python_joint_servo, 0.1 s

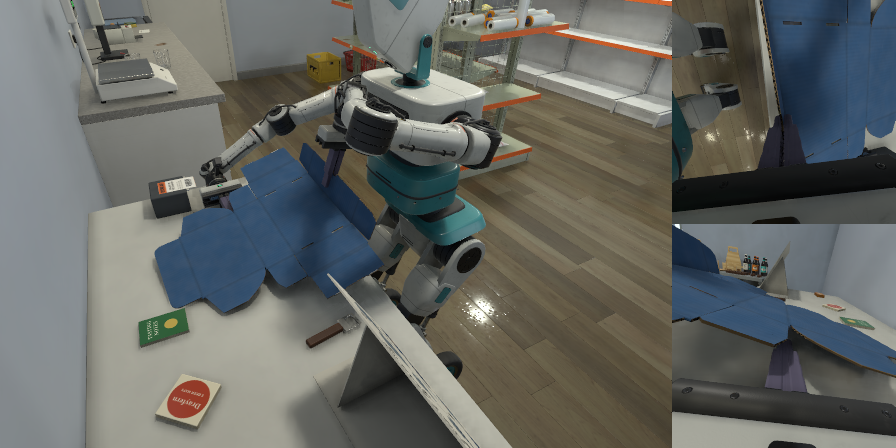R joints 65 37 -96 38 -5 85 -118, 546 -174 815, -1 98 -17, 100 1 0, 0. L joints 109 4 -88 122 91 -84 32, 290 -59 934, 26 -11 -96, 97 5 25, 2. Torso joints 289. Base. Camera 748 871 1522, -38 -72 -58, -88 47 -1
right.servo_j([1.134, 0.643, -1.669, 0.655, -0.080, 1.489, -2.062])
right.gripper.move(0.000)
left.servo_j([1.897, 0.073, -1.535, 2.137, 1.592, -1.472, 0.550])
left.gripper.move(0.002)
torso.move(0.289)
base.move(0.000, 0.000, 0.000)

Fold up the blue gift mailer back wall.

right.servo_j([1.128, 0.656, -1.667, 0.679, -0.078, 1.469, -2.065])
left.servo_j([1.883, 0.032, -1.555, 2.108, 1.567, -1.460, 0.554])
left.gripper.move(0.000)
